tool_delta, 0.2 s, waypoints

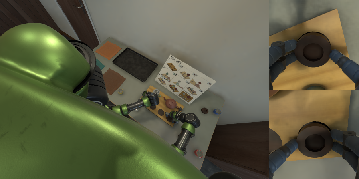R 314 849 110, 0 100 0, 79 0 -61, 50, tips 0 -33 145, 12 33 147, -12 34 147. L 102 848 275, 0 100 0, -43 0 90, 50, tips 0 33 145, 12 -34 147, -12 -34 147. Base. Head 37 65. Camera 892, 0 91 42, 100 0 0

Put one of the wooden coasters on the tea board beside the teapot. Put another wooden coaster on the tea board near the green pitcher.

R501500503500500500485t500510498i500492498m500491499 L500501502500500500485t500491499i500509499m500509499 B500500500
